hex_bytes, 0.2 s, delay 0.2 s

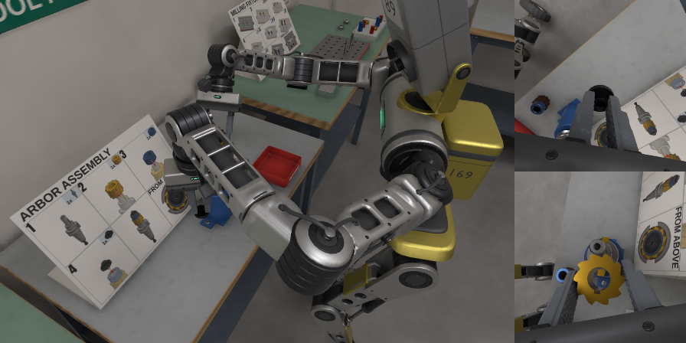R -102 593 738, -10 85 -52, -99 -1 17, 49. L -111 564 476, 0 100 0, -99 0 -17, 15. Base. Camera 1642, 1 70 72, 100 -1 0

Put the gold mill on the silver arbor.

8618068638157FC7FAB12800800800800800800FF8800800800
